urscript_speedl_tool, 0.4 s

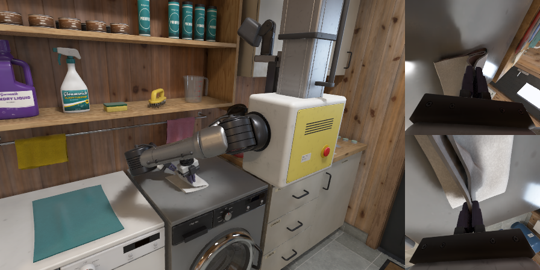R -36 586 1069, 20 97 15, 79 -25 57, 4. L -145 587 1198, 58 70 42, 57 -71 40, 5. Base. Camera 653, 1 31 95, 100 -4 0

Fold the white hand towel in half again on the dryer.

speedl(in_tool([0.001, -0.062, 0.050, -0.03, 0.03, -0.09]), a=5) # right
rq_move(255) # right
speedl(in_tool([-0.003, -0.079, 0.001, -0.09, 0.09, -0.09]), a=5) # left
rq_move(255) # left
set_base([0.000, 0.000, 0.000])
